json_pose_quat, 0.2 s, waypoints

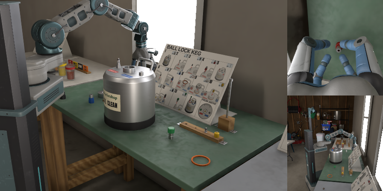R 618 -372 74, 10 -7 -99, -25 96 -10, 42, tips 0 -31 157, 30 0 157, 0 31 158, -31 0 158. Base. Camera -1042 -642 554, 93 15 -34, 16 -99 1
{"arm": {"position": [0.618, -0.372, 0.074], "rotation": [0.043, -0.131, 0.990, -0.043], "gripper": 0.042, "thumb": [0.000, -0.031, 0.157], "index": [0.030, 0.000, 0.157], "middle": [0.000, 0.031, 0.158], "ring": [-0.031, 0.000, 0.158]}, "base": [0.000, 0.000, 0.000]}

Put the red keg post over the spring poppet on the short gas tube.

{"arm": {"position": [0.619, -0.357, 0.050], "gripper": 0.032, "thumb": [0.000, -0.026, 0.157], "index": [0.026, 0.000, 0.157], "middle": [0.000, 0.026, 0.158], "ring": [-0.026, 0.000, 0.158]}}
